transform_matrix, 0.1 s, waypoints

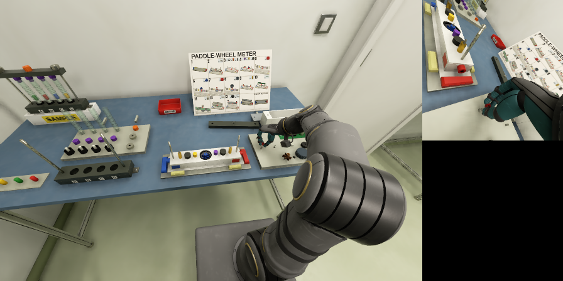R 416 -112 55, 0 0 -100, 85 53 0, 5, tips 13 29 105, 20 46 106, 6 48 106. Base. Head -7 47. Camera 18 149 530, 68 -8 -73, -12 -99 0
matrix: -0.527 0.850 -0.001 0.416 0.850 0.527 0.003 -0.112 0.003 0.000 -1.000 0.055; gripper: 0.005; thumb: 0.013 0.029 0.105; index: 0.020 0.046 0.106; middle: 0.006 0.048 0.106
base: 0.000 0.000 0.000
head: -0.119 0.822

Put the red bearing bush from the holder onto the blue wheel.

matrix: -0.527 0.850 -0.003 0.410 0.850 0.527 0.003 -0.083 0.004 -0.001 -1.000 0.130; gripper: 0.000; thumb: 0.014 0.038 0.103; index: 0.019 0.042 0.104; middle: 0.005 0.044 0.104
head: -0.109 0.823
